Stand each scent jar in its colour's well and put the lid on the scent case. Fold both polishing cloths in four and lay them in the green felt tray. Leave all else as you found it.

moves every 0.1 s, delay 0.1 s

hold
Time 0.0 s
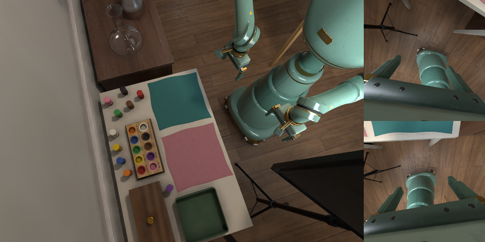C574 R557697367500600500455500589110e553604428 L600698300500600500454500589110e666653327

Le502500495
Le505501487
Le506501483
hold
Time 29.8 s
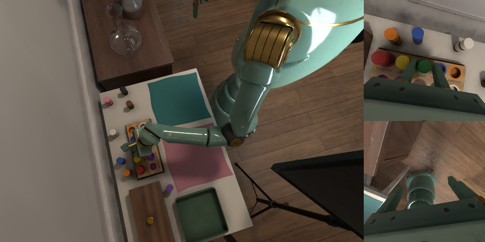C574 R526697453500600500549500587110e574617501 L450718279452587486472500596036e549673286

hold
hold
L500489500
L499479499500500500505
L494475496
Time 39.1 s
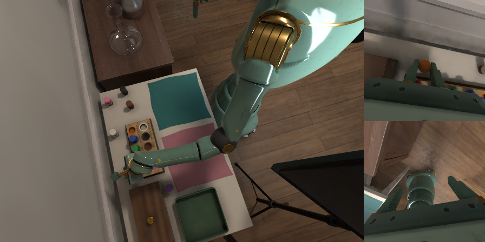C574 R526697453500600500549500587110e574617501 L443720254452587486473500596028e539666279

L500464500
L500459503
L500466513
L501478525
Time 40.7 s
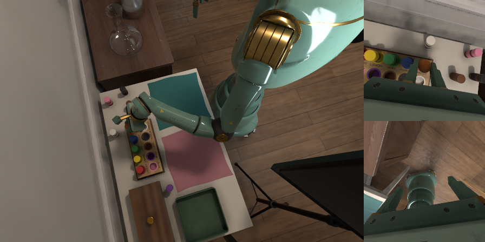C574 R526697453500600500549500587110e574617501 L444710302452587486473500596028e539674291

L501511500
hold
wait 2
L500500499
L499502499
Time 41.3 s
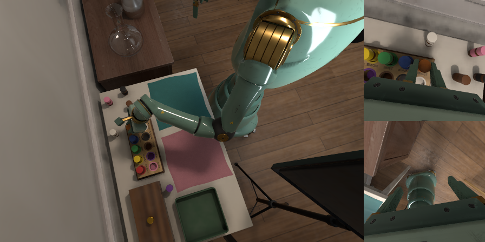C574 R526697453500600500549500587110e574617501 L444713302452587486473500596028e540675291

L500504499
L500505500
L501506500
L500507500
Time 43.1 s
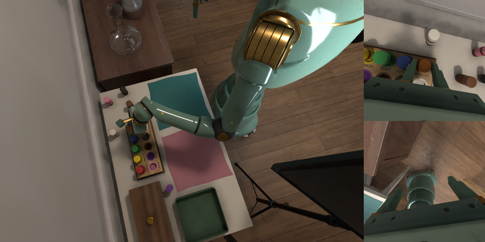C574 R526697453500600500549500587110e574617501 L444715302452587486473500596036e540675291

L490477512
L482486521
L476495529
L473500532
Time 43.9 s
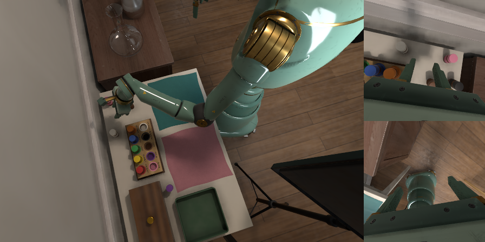C574 R526697453500600500549500587110e574617501 L426708323452587486473501596043e518673309

L474501532500500501503
L476505530
L480510525
L489519515501500500500
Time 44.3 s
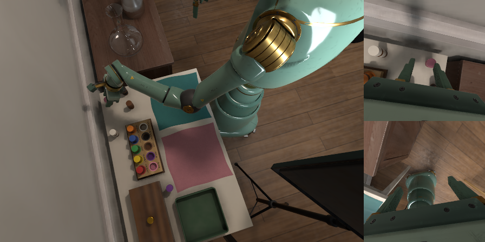C574 R526697453500600500549500587110e574617501 L415710336452587486473501596046e508669321

L496526505
L500525500
L501519499
L501510500
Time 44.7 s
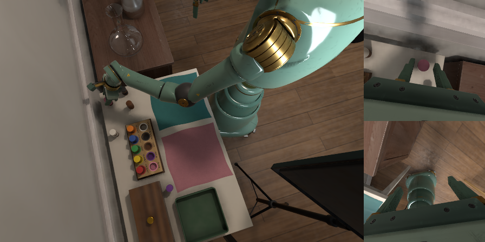C574 R526697453500600500549500587110e574617501 L413720339452587486472500596046e508668322

L501503500
hold
hold
hold
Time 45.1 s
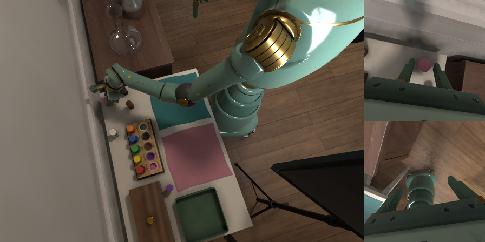C574 R526697453500600500549500587110e574617501 L413721339452587486473500596046e508668322

L500499500500500500474
hold
hold
L501500500
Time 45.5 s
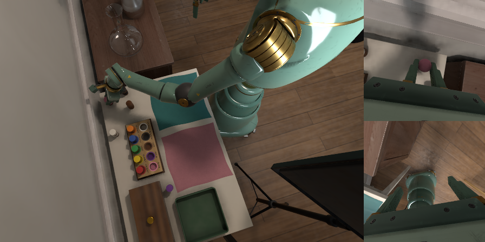C574 R526697453500600500549500587110e574617501 L413721339452587486472500596027e508668322

hold
L501500500500500500492
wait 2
L500489500
L500476500e499499495
L500464500e498497495
L502459498
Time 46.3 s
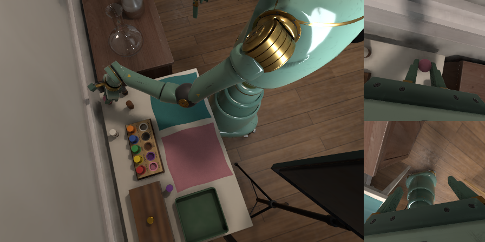C574 R526697453500600500549500587110e574617501 L413715339452587486473500596027e507668321

L507465489
L514478479499499500500
L521489470499498500500
L525496464500497500500
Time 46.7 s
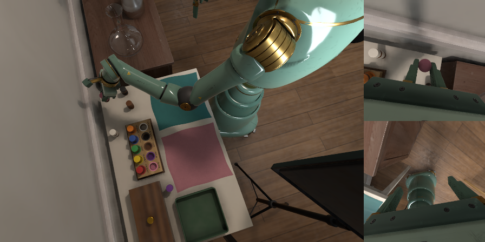C574 R526697453500600500549500587110e574617501 L418702333452586486472500596027e512670315

L527499462500497500500
L528500461500497500500
L528500461500497499500e526505472
L527500462500497499500
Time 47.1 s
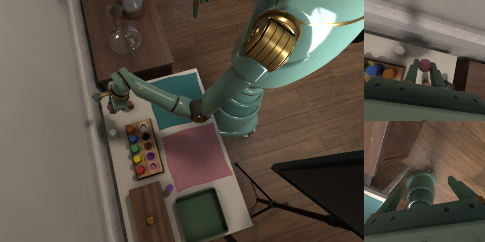C574 R526697453500600500549500587110e574617501 L429702317452586484468500595027e524674304

L527500462
L527500462500497500500
L528499461
L528499461499497500500
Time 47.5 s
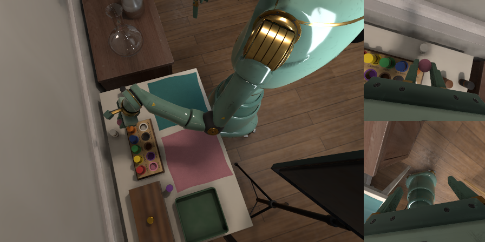C574 R526697453500600500549500587110e574617501 L441702301453587483465499594027e536675294

L527500462499497500500
L527500462500497500500
L527500462
L527500463500498499500
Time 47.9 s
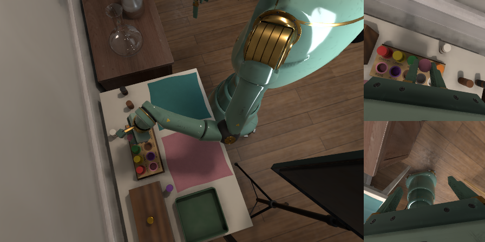C574 R526697453500600500549500587110e574617501 L453702284453586481461500592027e549673286

L527499463499497499500
L527500463499497500500
L526502464500497500500
L523505468
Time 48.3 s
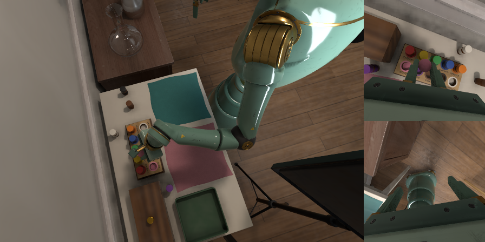C574 R526697453500600500549500587110e574617501 L465702268455587479458500591027e561671282

L515516480
L507525491499499500500
L502524497
L501519500
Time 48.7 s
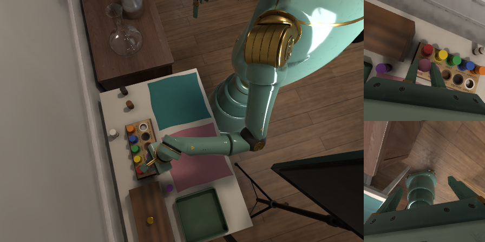C574 R526697453500600500549500587110e574617501 L470710260455587478457500590027e566671283

L501510501
L501503500
L500500500
hold
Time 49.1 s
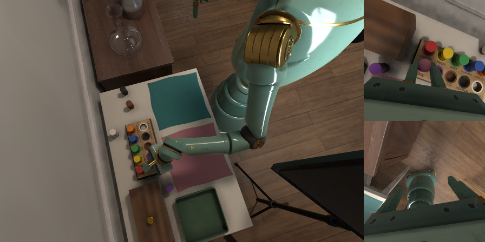C574 R526697453500600500549500587110e574617501 L470714260455587478456501590027e566672284

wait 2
L502500501
L503501501
L502504501
L501506500
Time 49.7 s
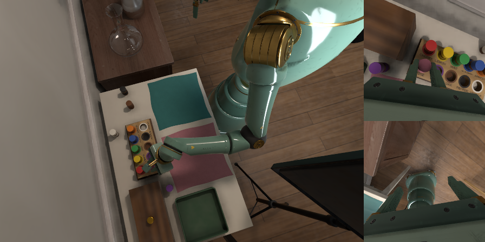C574 R526697453500600500549500587110e574617501 L471714260455587478456501590027e566672284

L500507500
L500507500
L500506500
L501504500
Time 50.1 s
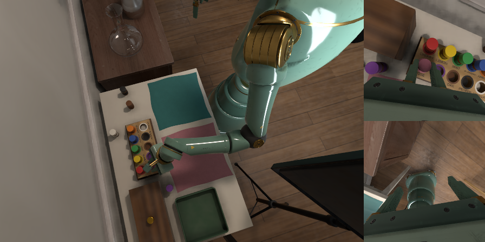C574 R526697453500600500549500587110e574617501 L471717260455587478456501590027e566673285

L500502500
hold
L500499500
hold
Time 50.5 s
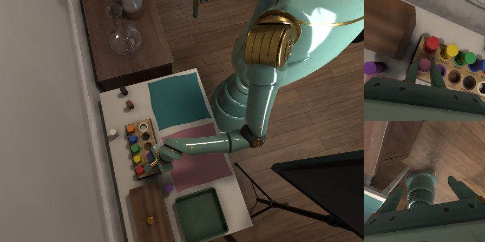C574 R526697453500600500549500587110e574617501 L471718260455587478456501590027e566673285

hold
hold
L500500500500500500514
L500500500500500500508
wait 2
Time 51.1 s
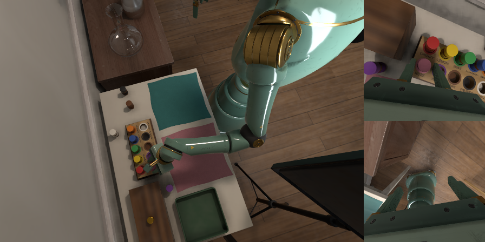C574 R526697453500600500549500587110e574617501 L471718260455587478456501590035e566673285

hold
hold
L501487500
L501474500
L501469500
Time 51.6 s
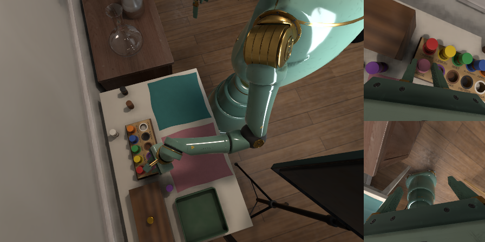C574 R526697453500600500549500587110e574617501 L471713260455586478456501590035e567672284

L500472500
L500483500
hold
hold
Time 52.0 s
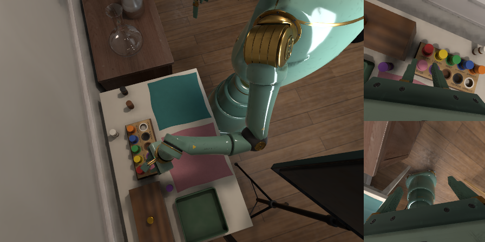C574 R526697453500600500549500587110e574617501 L471705260455587478456501590035e566670282

L500500500
hold
L502499495e500501501
L506497482e501505506
L514496467e502510513
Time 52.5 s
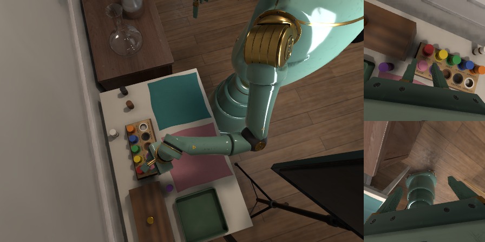C574 R526697453500600500549500587110e574617501 L471705259455587478457501590035e566671283

L525499459e503513519
L533504459e503514523
L535508466e503513522
R500500500 L529509477e502509517
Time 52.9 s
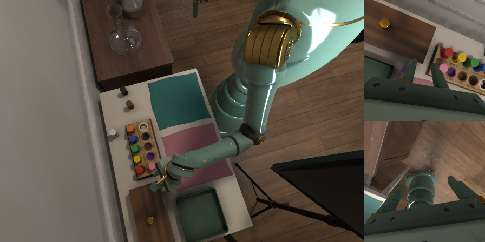C574 R526697453500600500549500587110e574617501 L482705242455587478457500590035e567677291

L517506489e501505510
L506502496500500500500e500502504
hold
hold
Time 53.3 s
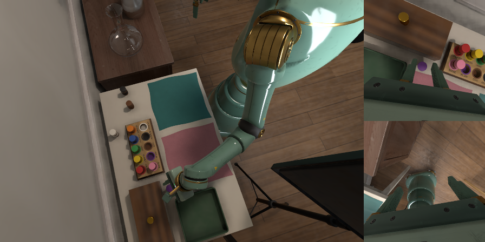C574 R526697453500600500549500587110e574617501 L489707237455586479457500590035e567678294

hold
L501505501500500500505
L501510501500500500510
L501516500
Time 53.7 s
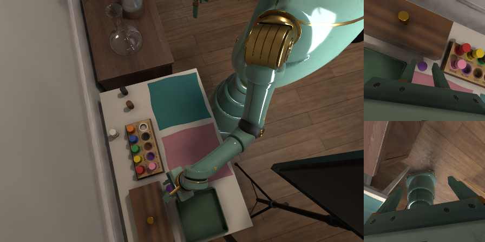C574 R526697453500600500549500587110e574617501 L489709238455586479457500590045e568678294

L501520500
L501521500
L501520500
L501516500
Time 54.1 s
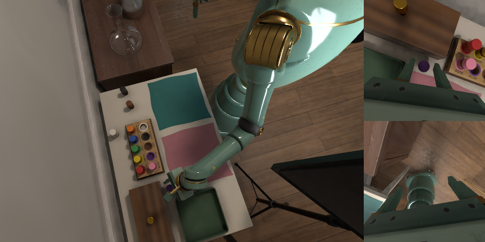C574 R526697453500600500549500587110e574617501 L489718238455587479457500590045e568679297

L501511500
hold
L500501501
hold
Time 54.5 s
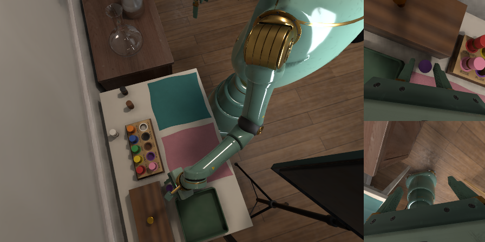C574 R526697453500600500549500587110e574617501 L489721238455587479457500590045e568680297

L500500500500500500474
hold
hold
hold
hold
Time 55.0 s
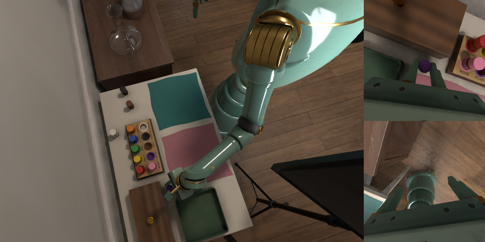C574 R526697453500600500549500587110e574617501 L489721238455587479457500590028e568680297

hold
L500489500
L500478500
L500467500e499497493
L500462501e498496491
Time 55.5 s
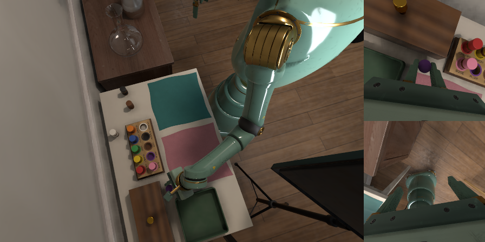C574 R526697453500600500549500587110e574617501 L489713238455586478457500590028e568679296

L496466507500501500500e497496492
L491474514500502500500
L484486524500503500500
L479495532500505500500
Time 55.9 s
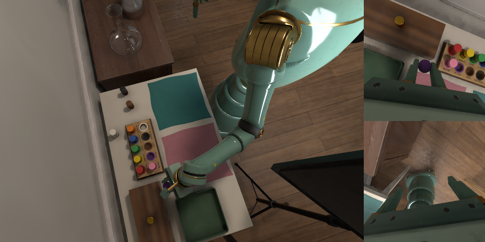C574 R526697453500600500549500587110e574617501 L485702244454586479459500591028e566678294

L477499535500506500500
L477500536501506500500
L478500535501505500500e486506511
L478500535500505500500
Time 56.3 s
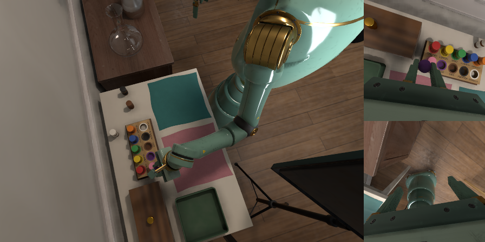C574 R526697453500600500549500587110e574617501 L475702259453587483467500594028e561681298

L479503533500505500500
L482507529500505500500
L489516518
L495524507
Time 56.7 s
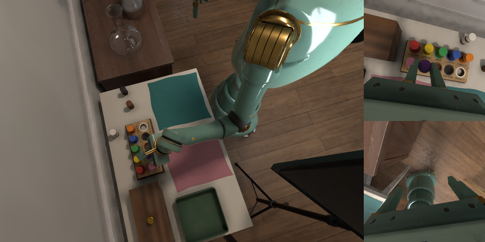C574 R526697453500600500549500587110e574617501 L467706271452587486473501596028e558682302

L499523501
L501518500
L501510500
hold
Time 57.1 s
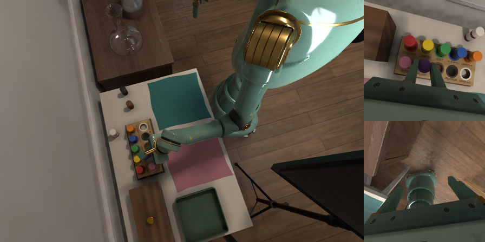C574 R526697453500600500549500587110e574617501 L467714272452587486473500596028e559683304

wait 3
L500500501
L500501501
L500504501
L500506500
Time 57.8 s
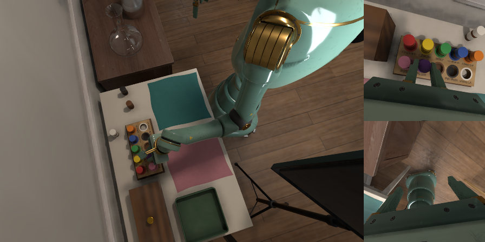C574 R526697453500600500549500587110e574617501 L467714272452587486473500596028e559683304

L500507499
L500507500
L500505500
L501504500
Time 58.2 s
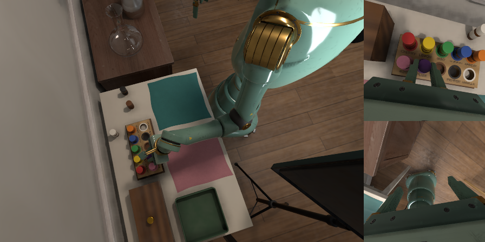C574 R526697453500600500549500587110e574617501 L467717272452587486473500596028e560683304

L501503500
hold
hold
L500499500500500500515
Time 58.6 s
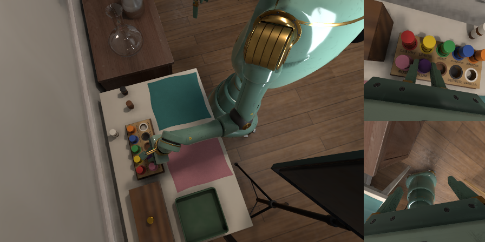C574 R526697453500600500549500587110e574617501 L467718272452587486473500596028e560683304

L500499500500500500508
hold
hold
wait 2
L501489500
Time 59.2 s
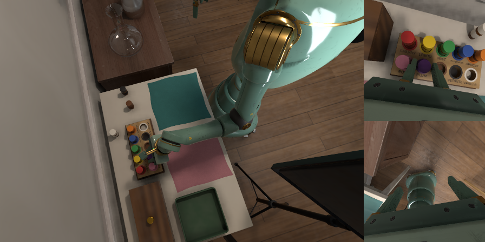C574 R526697453500600500549500587110e574617501 L467718272452587486473500596036e560683304

L500478502500500500504
L496475510
L491478519
L486487531
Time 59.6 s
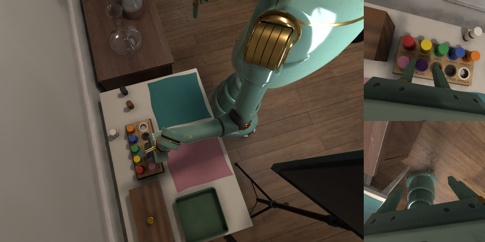C574 R526697453500600500549500587110e574617501 L466710275452587486473500596040e557683305

L483497540
L481501543
L481500544501500500505
L481500543
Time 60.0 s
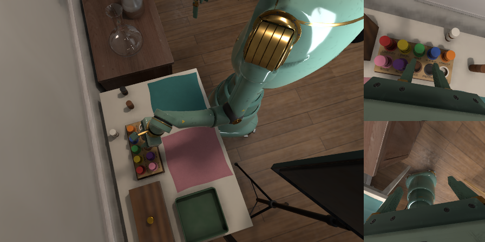C574 R526697453500600500549500587110e574617501 L458708292452587486473500596040e550685314

L481501543
L481501544
L482500544
L482500543
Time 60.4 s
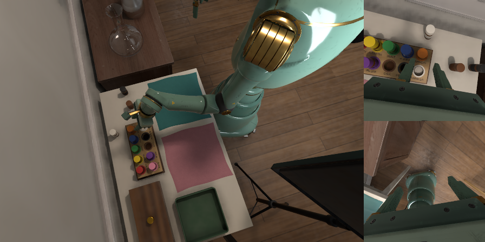C574 R526697453500600500549500587110e574617501 L450708311452587486473500596045e543686325

L481500543500500500504
L482503541
L484507537
L491517523500501501497
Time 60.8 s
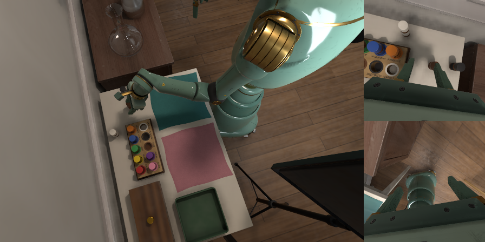C574 R526697453500600500549500587110e574617501 L442710329452587486473500596049e536684334

L497526509
L500526501
L500520499
L501511499
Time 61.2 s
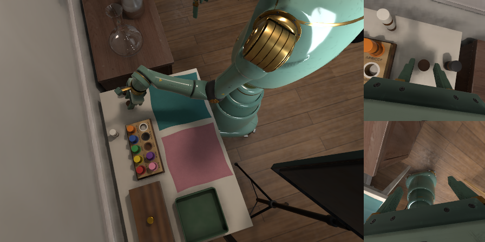C574 R526697453500600500549500587110e574617501 L440720334452587486473500596046e537684332

hold
hold
hold
L500500500500500500474
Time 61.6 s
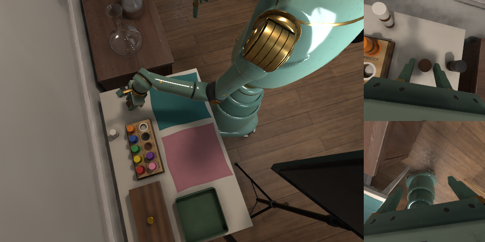C574 R526697453500600500549500587110e574617501 L440721334452586486473500596046e537684332

hold
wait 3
L501499500500500500492
hold
hold
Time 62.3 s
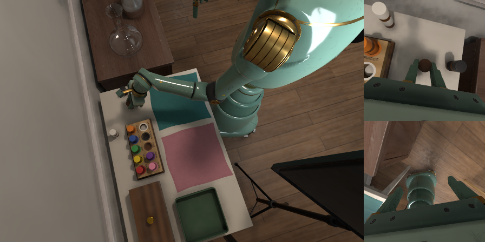C574 R526697453500600500549500587110e574617501 L440721334452586486473500596028e537684332

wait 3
L500489499
L500478499
L500468500
L501463498
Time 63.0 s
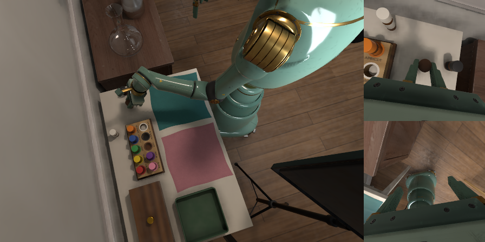C574 R526697453500600500549500587110e574617501 L440715333452586487473500596028e536684335

L506469488
L511481477e503501495
L516492467e509504485
L518497462e513505482
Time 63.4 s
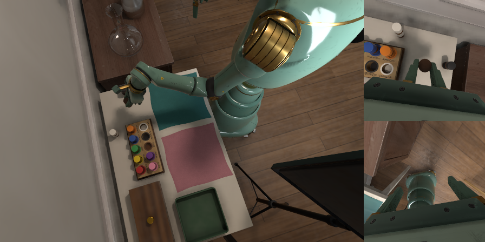C574 R526697453500600500549500587110e574617501 L443704327451586487473500596028e537684333

L519499461e514504481
L519499460e514503480
L519500460e514502480
L519500461e514501480
